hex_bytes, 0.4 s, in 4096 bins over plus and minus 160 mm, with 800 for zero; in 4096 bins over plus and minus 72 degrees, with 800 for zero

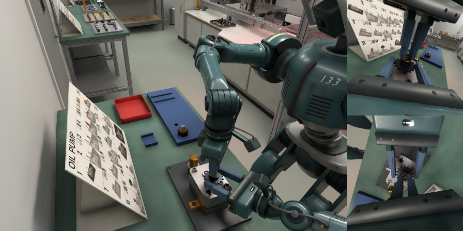R 100 486 439, 0 100 -1, -43 -1 -90, 12. L 104 515 435, -75 13 65, 66 1 75, 54. Base. Camera 631, -1 57 82, 100 2 0

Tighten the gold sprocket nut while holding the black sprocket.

8068058038007F6ADFC06800800800800800800975800800800
